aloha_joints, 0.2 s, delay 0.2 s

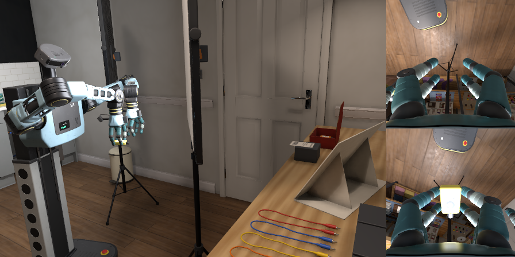R joints 119 16 -106 105 116 -77 -18, 381 4 993, 0 0 -100, -17 98 0, 32, tips 19 -24 131, 19 24 131, -19 24 131, -19 -25 131. L joints 118 54 -107 124 -73 87 141, 384 174 992, 0 1 -100, 27 96 1, 44, tips 19 30 131, 19 -30 131, -19 -30 131, -19 30 131. Torso joints 657. Base. Camera 1078 -1213 1392, -25 94 -25, 97 25 -4
[2.062, 0.942, -1.869, 2.157, -1.281, 1.512, 2.465, 0.39, 0.019, 0.030, 0.131, 0.019, -0.030, 0.131, -0.019, -0.030, 0.131, -0.019, 0.030, 0.131, 2.085, 0.287, -1.852, 1.835, 2.022, -1.338, -0.322, 0.29, 0.019, -0.024, 0.131, 0.019, 0.024, 0.131, -0.019, 0.024, 0.131, -0.019, -0.025, 0.131, 0.657, 0.000, 0.000, 0.000]

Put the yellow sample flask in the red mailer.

[2.062, 0.943, -1.869, 2.158, -1.281, 1.511, 2.465, 0.39, 0.019, 0.030, 0.131, 0.019, -0.031, 0.131, -0.019, -0.030, 0.131, -0.019, 0.030, 0.131, 2.085, 0.287, -1.852, 1.835, 2.022, -1.338, -0.322, 0.15, 0.019, -0.012, 0.127, 0.019, 0.002, 0.123, -0.019, 0.002, 0.123, -0.019, -0.003, 0.124, 0.657, 0.018, 0.106, -0.027]
